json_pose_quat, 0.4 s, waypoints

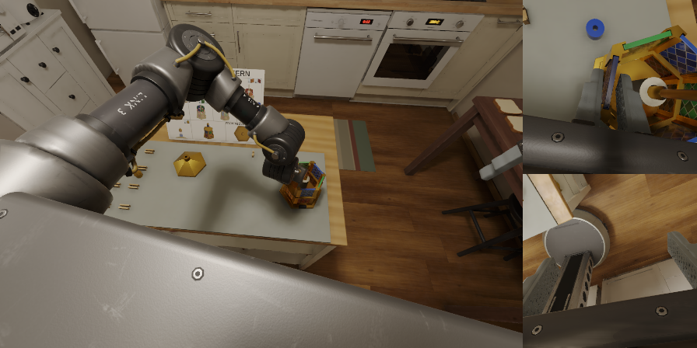R 403 -378 433, 0 0 -100, 0 -100 0, 110. L 511 15 134, 53 -14 -84, -25 -97 0, 15. Base. Head 15 59. Camera 115 17 749, 49 13 -86, 26 -97 0
{"right": {"position": [0.403, -0.378, 0.433], "rotation": [0.000, 1.000, 0.000, 0.000], "gripper": 0.110}, "left": {"position": [0.511, 0.015, 0.134], "rotation": [0.037, 0.951, -0.123, 0.281], "gripper": 0.015}, "base": [0.000, 0.000, 0.000], "head": [0.260, 1.033]}

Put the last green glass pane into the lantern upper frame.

{"left": {"position": [0.508, 0.048, 0.174], "rotation": [0.027, 0.956, -0.090, 0.278]}, "head": [0.258, 1.033]}
